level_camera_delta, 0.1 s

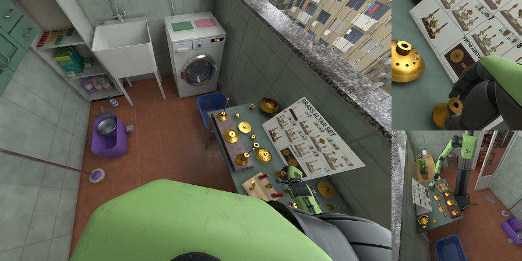R 510 790 138, 8 99 9, 61 -12 78, 24, tips 15 27 124, 24 66 125, 6 65 125, -10 40 66. Base. Camera 884, 0 88 48, 100 0 0

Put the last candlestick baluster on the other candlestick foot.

R500500500500500500493t500504500i500496500m500496500r500500500 B500500500
